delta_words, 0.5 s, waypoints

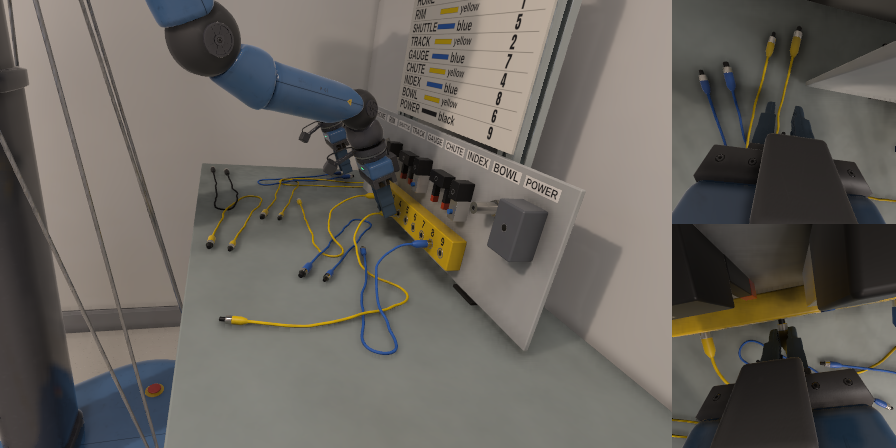R 145 292 828, 41 90 11, 26 -1 -97, 13. L 62 299 1173, 41 91 11, 26 0 -97, 26. Base. Camera 362, 4 38 92, 99 -12 0

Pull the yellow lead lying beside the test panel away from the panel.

R right 12 up 1 away 4 tipaway 0 close 13 L right 1 down 1 tipaway 0 B500500500
